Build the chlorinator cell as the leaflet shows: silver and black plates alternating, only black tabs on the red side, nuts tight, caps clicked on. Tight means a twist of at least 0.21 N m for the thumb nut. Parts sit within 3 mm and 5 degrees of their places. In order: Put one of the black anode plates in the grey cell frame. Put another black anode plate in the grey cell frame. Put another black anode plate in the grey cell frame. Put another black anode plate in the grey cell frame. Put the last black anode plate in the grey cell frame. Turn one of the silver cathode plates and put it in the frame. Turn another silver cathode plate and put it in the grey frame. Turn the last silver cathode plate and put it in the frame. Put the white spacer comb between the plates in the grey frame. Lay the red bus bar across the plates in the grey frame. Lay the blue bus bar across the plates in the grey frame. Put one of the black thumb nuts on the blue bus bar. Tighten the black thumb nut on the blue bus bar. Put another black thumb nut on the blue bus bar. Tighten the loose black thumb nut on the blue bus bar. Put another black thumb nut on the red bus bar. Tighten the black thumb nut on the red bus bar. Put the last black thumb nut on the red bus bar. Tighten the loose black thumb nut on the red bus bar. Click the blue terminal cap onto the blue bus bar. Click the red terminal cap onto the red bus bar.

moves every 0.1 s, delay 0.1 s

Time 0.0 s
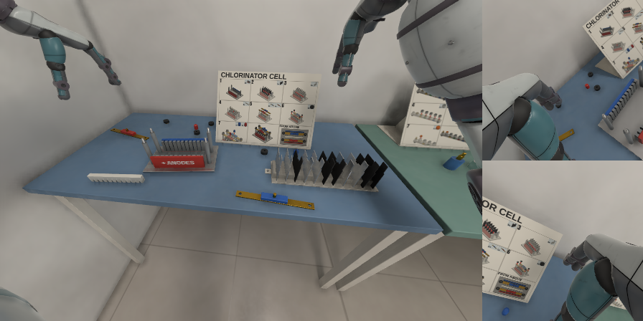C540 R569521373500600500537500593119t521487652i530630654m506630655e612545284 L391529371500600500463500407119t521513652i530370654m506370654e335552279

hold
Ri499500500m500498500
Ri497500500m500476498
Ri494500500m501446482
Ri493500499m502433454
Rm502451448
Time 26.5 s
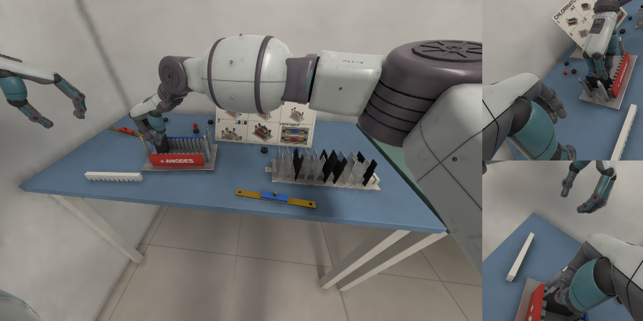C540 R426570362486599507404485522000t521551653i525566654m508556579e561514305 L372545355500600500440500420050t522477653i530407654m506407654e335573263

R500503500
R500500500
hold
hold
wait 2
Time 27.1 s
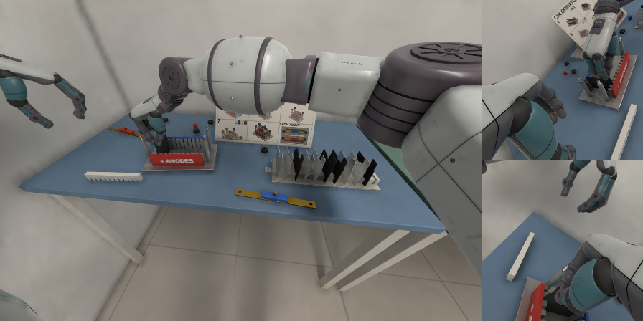C540 R426570362487599507404485522000t521551653i525566654m508556579e561515305 L372545355500600500440500420050t522477653i530407654m506407654e335573263

hold
Rt510528488i506473487
Rt504513495i502487495
Rt500499500i501500500
Ri500501500
hold
Rt501500500i500500499
Rt501499500i500501500
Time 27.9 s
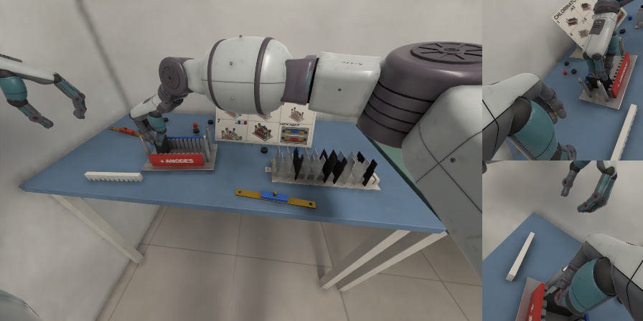C540 R426570362487599507404485522000t521549653i525568655m508556579e561515305 L372545355500600500440500420050t522477653i530407654m506407654e335573263

Rt501494500i499505500m500499502
Rt501493500i499506500m500501505
Rm500500506
Rt500498500m500497507
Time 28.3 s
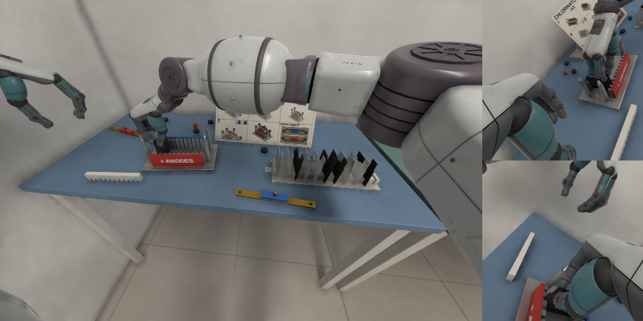C540 R426570362487599507404485522001t522543653i524573655m508556582e561515305 L372545355500600500440500420050t522477653i530407654m506407654e335573263

Rm500497506
Rm500500506
Rm500502504
Rm500500503
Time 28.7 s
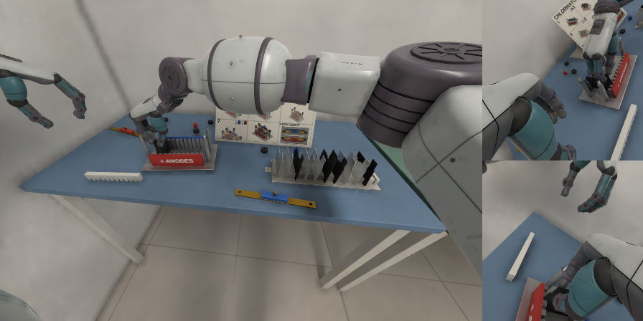C540 R426570362487599507404485522002t522542653i524574655m509554590e561515305 L372545355500600500440500420050t522477653i530407654m506407654e335573263

Rm500500502
Rt500498500i500501500 Le501497497
R500492500
R501481500
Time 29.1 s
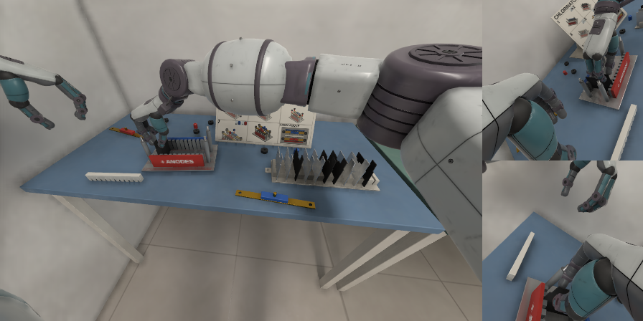C540 R427572362487599507404485522003t521541653i524575655m509554593e561516305 L372547356500600500440500420050t522477653i530407654m506407654e335574263

R503470499
R506457500e504478495
R519462497 Le500500500
R537477494500501500500e534486490
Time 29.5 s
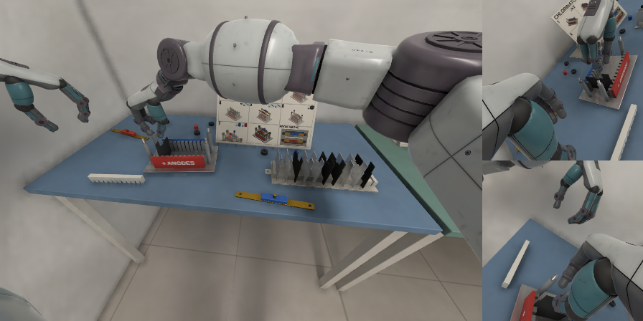C540 R429560363486599507404485522004t521540653i524575655m509554593e562513305 L372549356500600500440500420050t522477653i530407654m506407654e336576263

R550497493
R554497494499501500500e548497485
R554503492
R552501491499501500500e546502482
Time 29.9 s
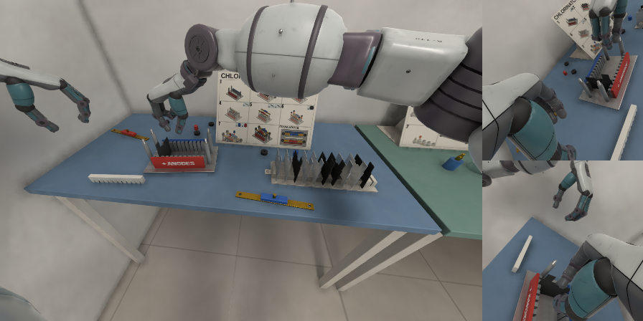C540 R448557360487599508404485523004t521540653i524575655m509554593e578509300 L372549356500600500440500420050t522477653i530407654m506407654e335576263

R552502491 Le499502503
R553500491499501499500e544502479
R554503490498501499500 Le498504504
R553498492499501499500
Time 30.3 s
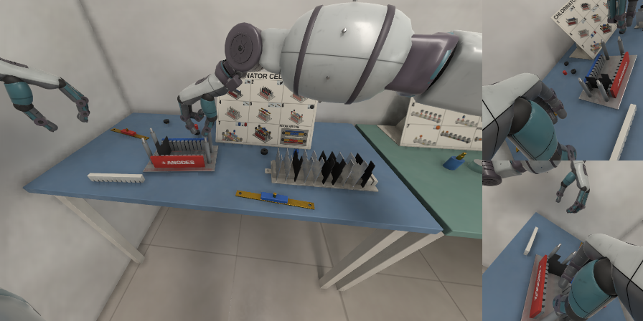C540 R469555355487599508404485525004t521540653i524575655m509554593e597509292 L372547355501600500440501420050t522477653i530407654m506407654e336574263

R553498491499501499500
R554501492498501499500e537508474
R553499494498501500500 Le500500500
R552499495499501500500e534506472
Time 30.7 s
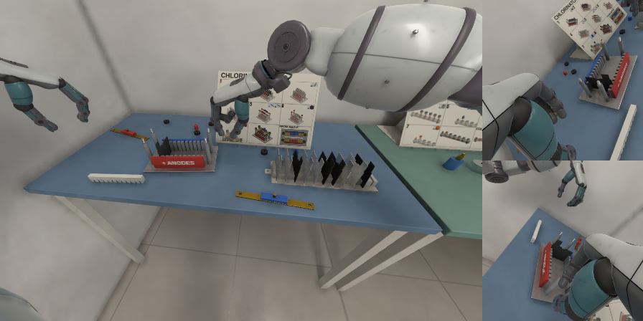C540 R491556353487599507405486526004t521540653i524575655m509554593e614514281 L372549356500600500440501420050t522477653i530407654m506407654e336576263

R553505493498501499500
R553498495499501499500e530504470
R554501493499501499500
R553500492499501500500e528506469
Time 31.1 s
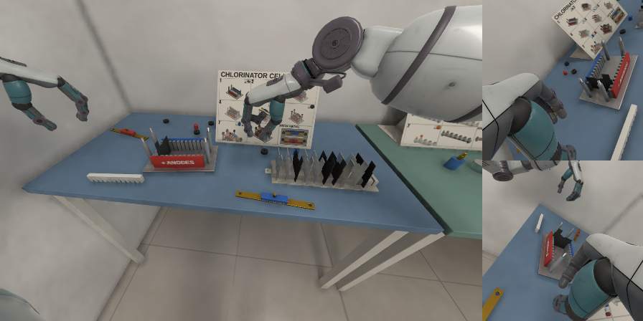C540 R513556350487599506405486528004t521540653i524575655m509554593e628517269 L372548356501600500440500420050t522477653i530407654m506407654e335575263

R553502492
R553499494499501499500
R553497494499502499500e521503469
R552499491
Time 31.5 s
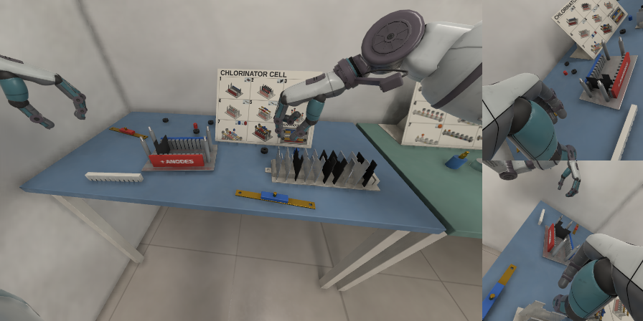C540 R535554346488599506405486529004t521540653i524575655m509554593e639518255 L372546355500600500440501420050t522477653i530407654m506407654e335574263

R551500490499501499500
R551504491499501499500e517506471
R551502493
R552500492499501500500e514504472
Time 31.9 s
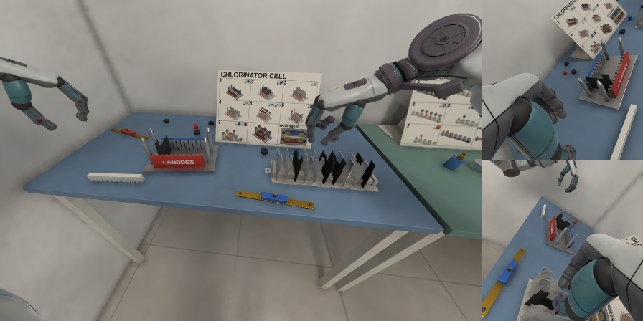C540 R556555342488599506406487531004t521540653i524575655m509554593e646521243 L372547355500600500440500420050t522477653i530407654m506407654e335574263

R552499492499501500500
R552500492499502499500e510503475
R552501492
R554501493499501499500e508501478
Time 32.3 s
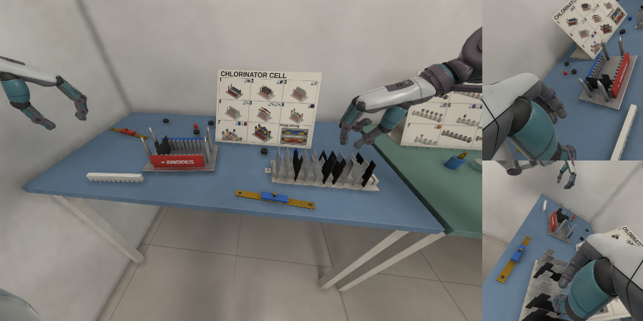C540 R577556339488599506407487533004t521540653i524575655m509554593e652525232 L372547356500600500440501420050t522477653i530407654m506407654e335575264

R551508493498501499500
R547510494
R532517495e504506487
R515524498
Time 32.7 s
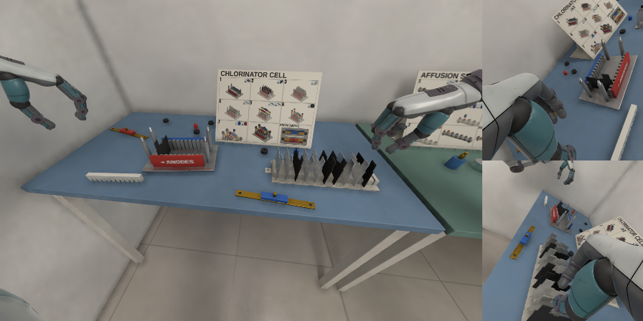C540 R598558336488599504407487534004t521540653i524575655m509554593e655526223 L372546355500600500440500420050t522477653i530407654m506407654e335574263

R502520500
hold
hold
R499499500500501500500
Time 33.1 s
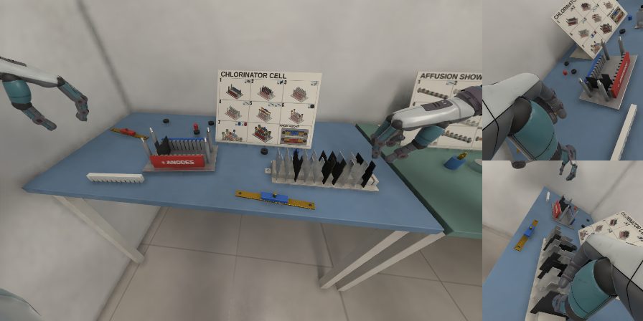C540 R599565336489599504407488534005t521540653i524575655m509554593e656529221 L372547356500600500440500420050t522477653i530407654m506407654e335574263

hold
hold
hold
R500502500
R500504501
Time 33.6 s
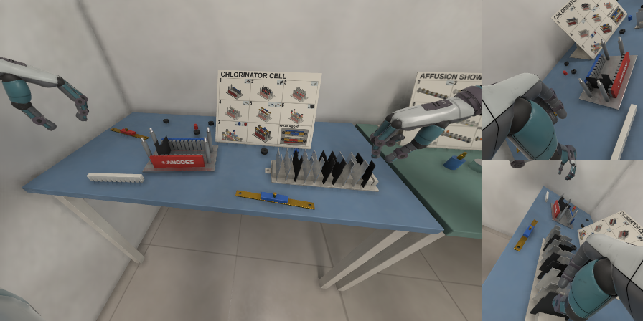C540 R599565336489599504407488535005t521540653i524575655m509554593e656529221 L372547356500600500440500420050t522477653i530407654m506407654e335574263

R499506501
R499507501
R499507500
R499506500
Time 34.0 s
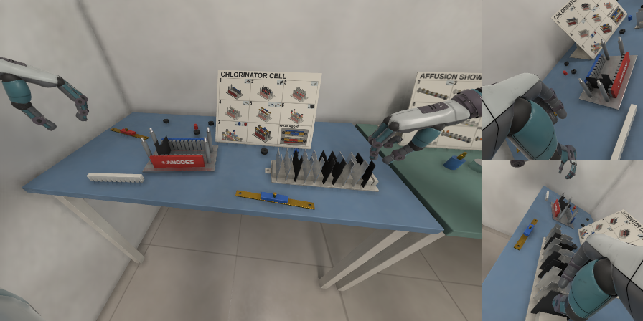C540 R599567336489599504407488535005t521540653i524575655m509554593e656530221 L372547356500600500440500420050t522477653i530407654m506407654e335574263

R499505501
R499505501
R499506501
R499506500
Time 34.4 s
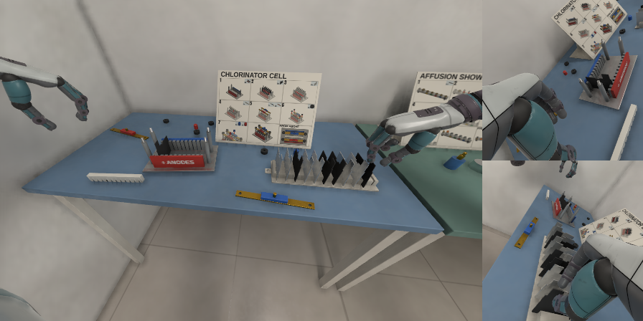C540 R599569337489599504407488535005t521540653i524575655m509554593e656531221 L372547356500600500440500420050t522477653i530407654m506407654e335574263

R499506500
R499506500
R500506500e500499499
R500504500
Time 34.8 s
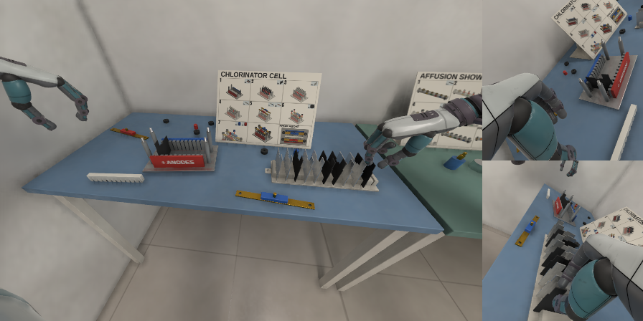C540 R598572337489599504407488535004t521540653i524575655m509554593e656532221 L372547356500600500440500420050t522477653i530407654m506407654e335574263

hold
hold
hold
Rt500502500i500499500
R500500500t500504500i500496500
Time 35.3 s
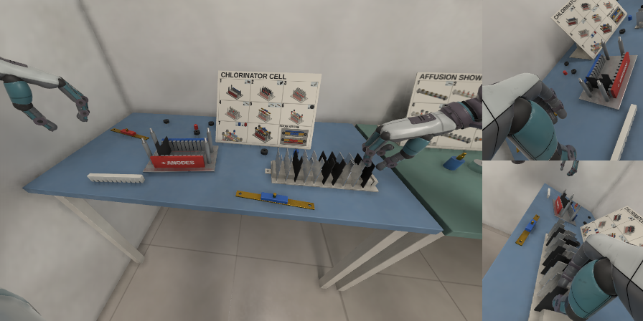C540 R598573337489599504407488535004t521540653i524575655m509554593e656532221 L372548356500600500440500420050t522477653i530407654m506407654e335575263

hold
Rt500504500i500496500
Rt500503500i501496500
Rt500503500i501496500
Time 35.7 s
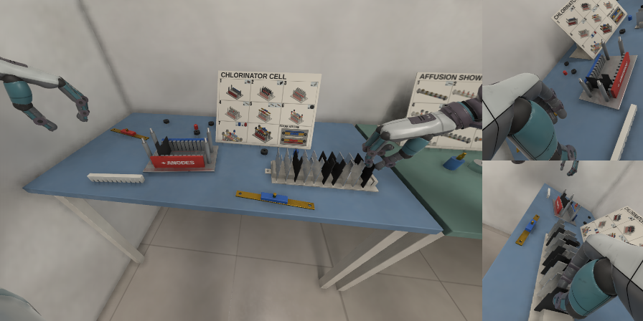C540 R598573337489599504407488535000t522545653i524571655m509554593e656532221 L372548356500600500440500420050t522477653i530407654m506407654e335575263

Rt500503500i501496500
Rt500503500i500496500
Rt500503500
Rt500506498i501493497m500500499
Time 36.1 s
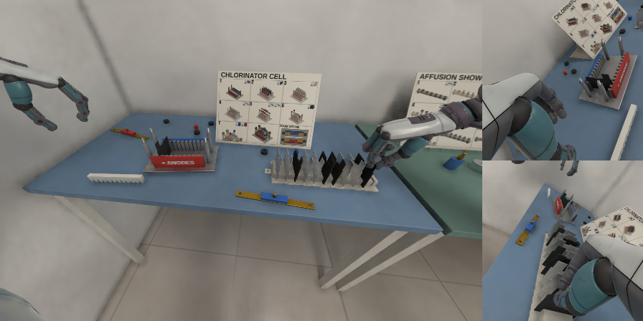C540 R598573337489599504407488535000t522547653i525567655m509554593e656532221 L372548356500600500440500420050t522477653i530407654m506407654e335575263

Rt502518493i504481492m500500496
Rt504529486i506471485
Rt504530486i505470485m500500496
Rm500500496
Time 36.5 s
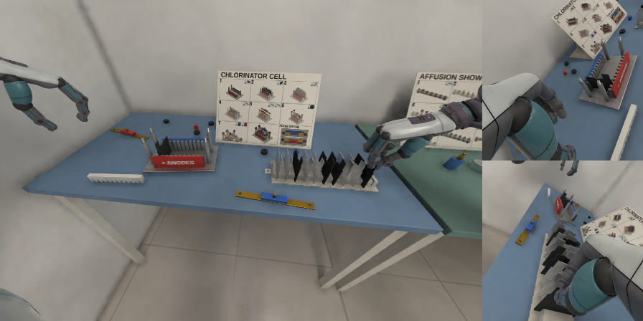C540 R598574337489599504407488535000t522550652i526565654m509555589e656532221 L372548356500600500440500420050t522477653i530407654m506407654e335575263

Rm500500496
Rm500500496
Rm500500496
R500499500
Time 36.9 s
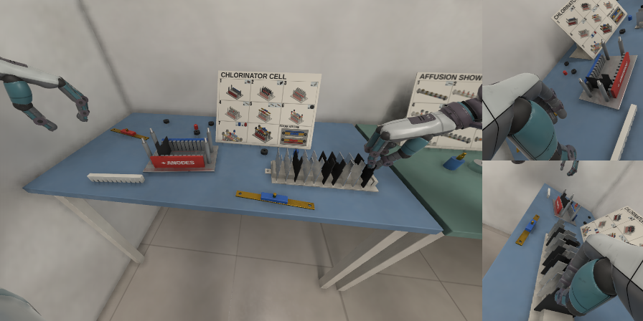C540 R598574337489599504407488535000t521550652i525565654m509555584e656532221 L372548356500600500440500420050t522477653i530407654m506407654e335575263

R500497500m500500496
R500493500
R500489500
R500485500m500501498
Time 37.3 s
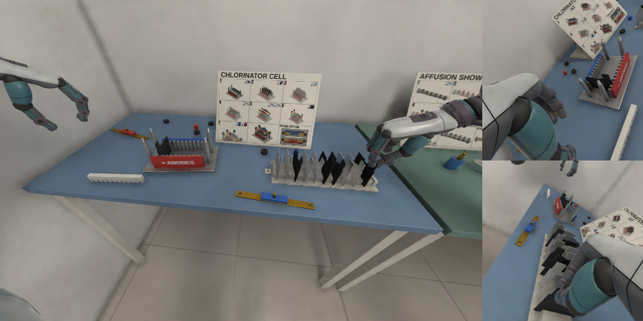C540 R598572337489599504407488535000t521550652i525565654m509555580e656532221 L372548356500600500440500420050t522477653i530407654m506407654e335575263

R500480500
R500474500e500489501
R500464499
R500456499
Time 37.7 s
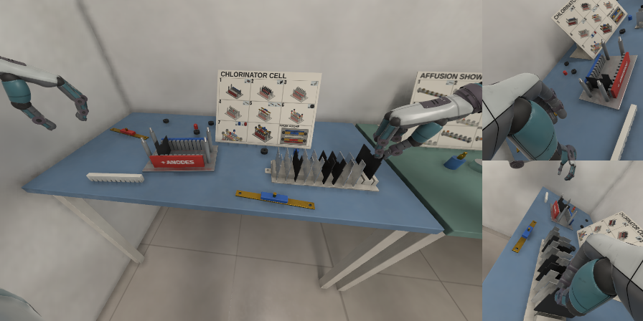C540 R598561336489599504407488535000t521550652i525565654m509556578e655527222 L372546355500600500440500420050t522477653i530407654m506407654e335573263

R499450501e497480505
R495456501 Le501498498
R481468504500499500500e494485512
R466480507
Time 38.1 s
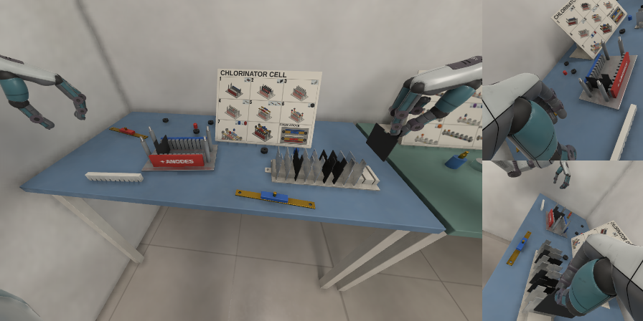C540 R597543337489599504407488535000t521550652i525565654m509556578e654521224 L372547356500600500440500420050t522477653i530407654m506407654e335575264

R457495507500499500500
R455497508e493494518
R453498507501499500500
R452499507501499501500e491494520
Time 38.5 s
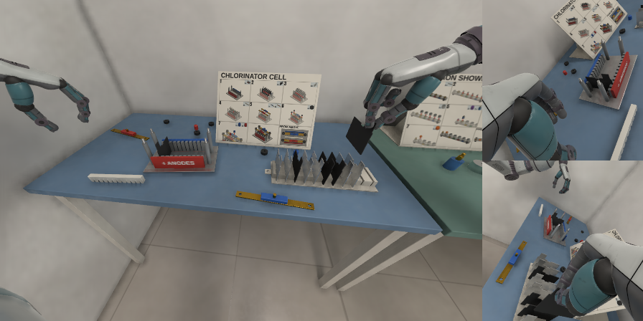C540 R580541340489599504407488534000t521550652i525565654m509556578e651518231 L372548356500600500440500420050t522477653i530407654m506407654e335574263

R451497507501498501500
R453499507
R453500507e488494523
R453499508501499501500
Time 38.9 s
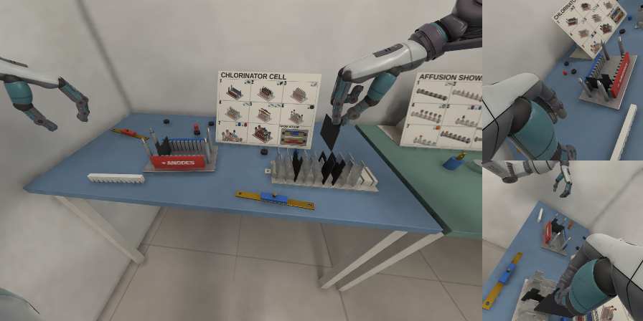C540 R560540343489599504406488532000t521550652i525565654m509556578e647516241 L372548356500600500440500420050t522477653i530407654m506407654e335575263

R453498507t506529487e485492524
R453498507501499501500
R454498507501499500500e483491524
R454500507501499500500
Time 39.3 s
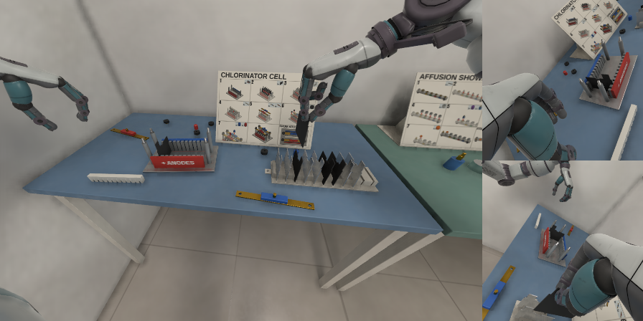C540 R540540346488599505406487531000t521550652i525565654m509556578e641513251 L372548356500600500440500420050t522477653i530407654m506407654e335575263

R453499508501499501500e480491525
R453502508501499501500
R452499508e477492526
R452499507501499500500 Le499502502
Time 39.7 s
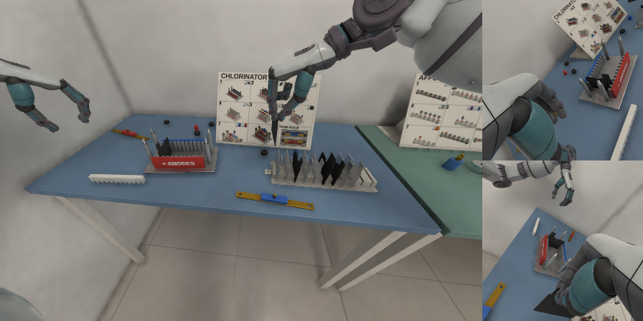C540 R521541350488599505405487529000t521550652i525565654m509556578e632511263 L372549356500600500440500420050t522477653i530407654m506407654e336575263

R452498507502498501500e474491525
R453501507
R453497508e471488523
R453500506501499500500 Le500500500
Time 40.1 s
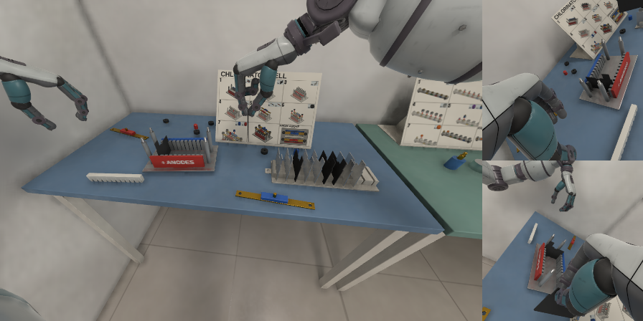C540 R501539352487599506405486527000t521550652i525565654m509556578e621506273 L372547356500600500440500420050t522477653i530407654m506407654e335574263

R453500507
R453497507501499501500
R455502507501499501500
R455499508e466495520
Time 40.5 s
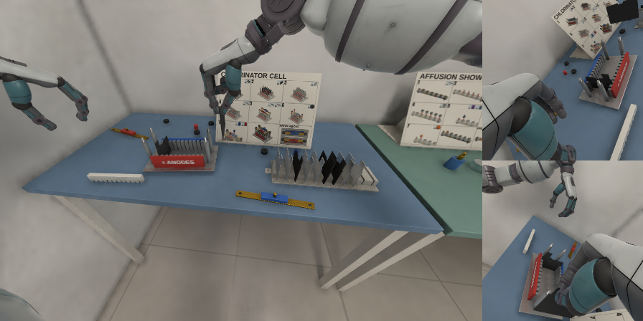C540 R482539355487599506404486526000t521550652i525565654m509556578e608502283 L372547356500600500440500420050t522477653i530407654m506407654e335574263

R454498507501499501500
R452497506e463492518
R452497506501499500500
R453499506502499500500e461493516
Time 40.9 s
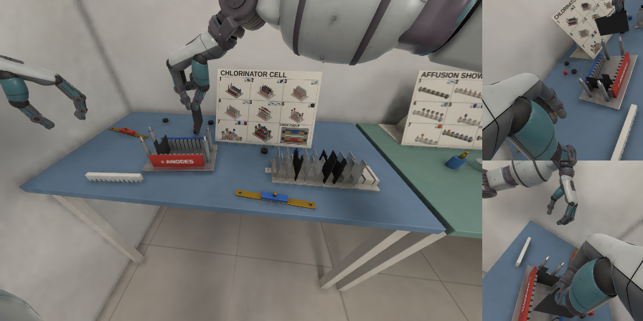C540 R462537358487599506404486524000t521550652i525565654m509556578e593500291 L372546355500600500440500420050t522477653i530407654m506407654e335574263

R453502507t507529487
R453501508501499501500e460497514
R454504507501499501500 Le500501501
R460510505e466503510
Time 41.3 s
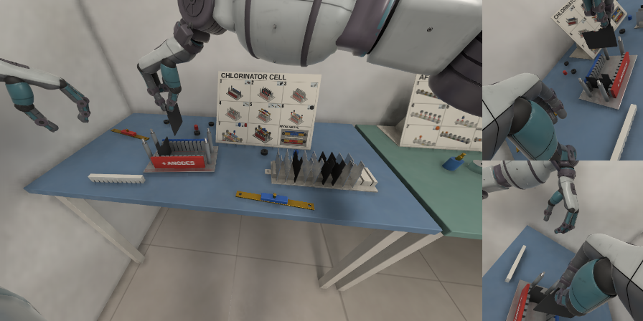C540 R443540362487599506404486522000t521550652i525565654m509556578e576500298 L372549356500600500440500420050t522477653i530407654m506407654e336576263

R476527502501499500500
R491534502e496513505
R500536500501500501500 Le500500500
R502525500e505509501
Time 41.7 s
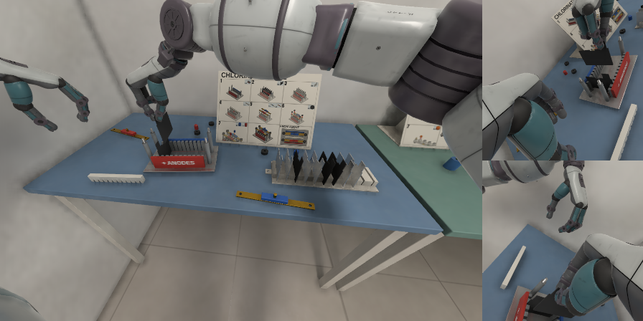C540 R434550363487599507403486521000t521550652i525565654m509556578e567504302 L372549356500600500440500420050t522477653i530407654m506407654e336576263

R501515499
hold
R500501498
hold
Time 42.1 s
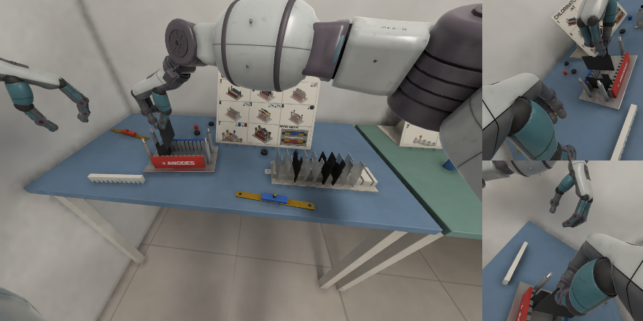C540 R434555363486599508404485522000t521550652i525565654m509556578e568506302 L372548356500600500440500420050t522477653i530407654m506407654e336575263

hold
hold
R500501501
R500503501500500501500
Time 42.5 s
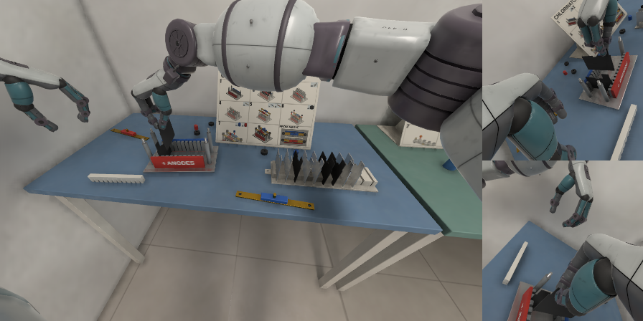C540 R434555363486599508404485522000t521550652i525565654m509556578e568506302 L372548356500600500440500420050t522477653i530407654m506407654e335575263

R500506501500501501500
R501508501500501501500
R501508501500501502500
R501508501
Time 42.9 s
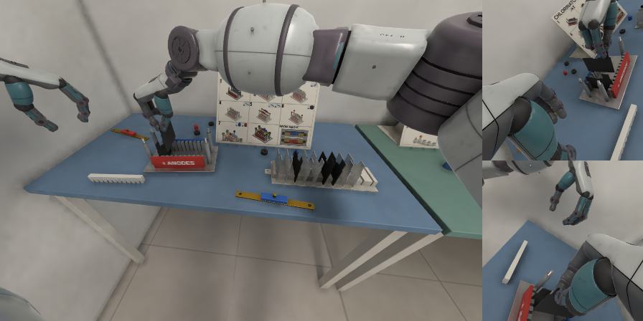C540 R435557363485599508404483523000t521550652i525565654m509556578e568508303 L372548356500600500440500420050t522477653i530407654m506407654e335575263

R501506501499501502500t508529487
R500505500
hold
hold
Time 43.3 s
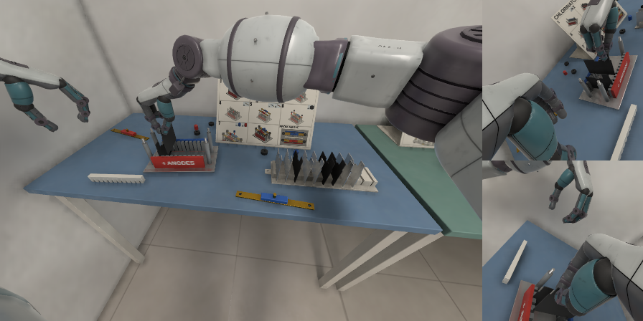C540 R435560363483598507405481524000t521550652i525565654m509556578e569510303 L372548356500600500440500420050t522477653i530407654m506407654e335575263

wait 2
R500501501
R500502501
R500503501
R500503500
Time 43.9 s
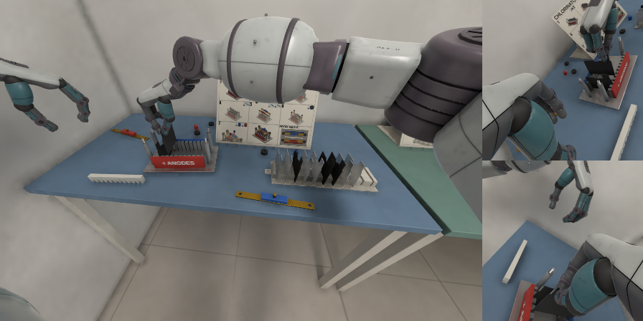C540 R435560363483598507405481524000t521550652i525565654m509556578e569511303 L372548356500600500440500420050t522477653i530407654m506407654e335575263

R500504500
R500504500
R500504500
R500504500
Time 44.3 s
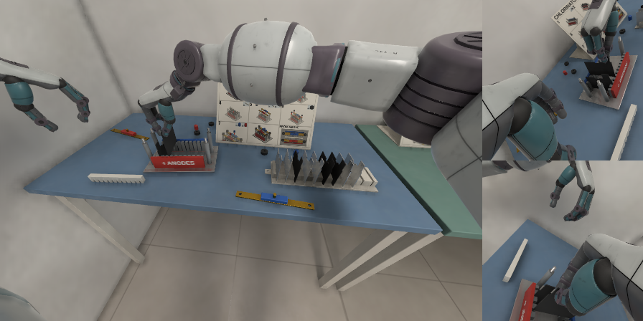C540 R435562363483598507405481524000t521550652i525565654m509556578e569512303 L372548356500600500440500420050t522477653i530407654m506407654e335575263

R500505500
R500505500e500499500
R500506500
R501505500
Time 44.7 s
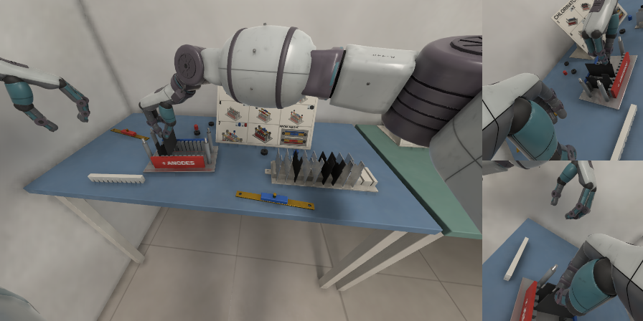C540 R434564363482598507405481524000t521550652i525565654m509556578e569512303 L372548356500600500440500420050t522477653i530407654m506407654e335575263

R500505500
R500505500
R500505500
R500505500
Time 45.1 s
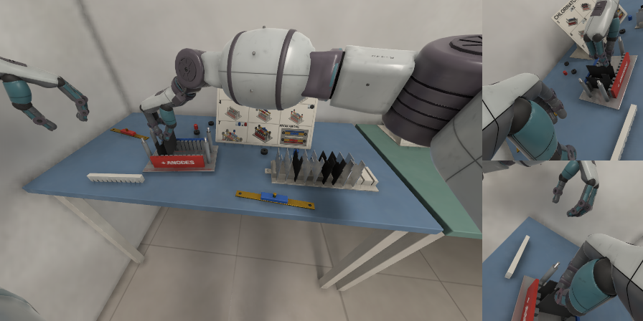C540 R434565363483598507405481524000t521550652i525565654m509556578e569513303 L372547356500600500440500420050t522477653i530407654m506407654e335574263

R500505500
R500505500
R500506500
R500506500
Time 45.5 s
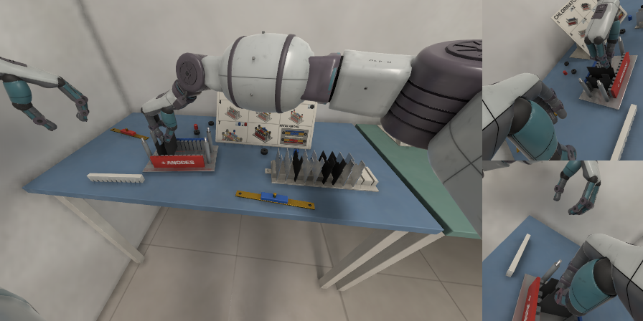C540 R435567363483598507405481524000t521550652i525565654m509556578e570514303 L372547356500600500440500420050t522477653i530407654m506407654e335574263

R500506500
R500505500e501508501
R500506499e502512501
R500506500e502513501
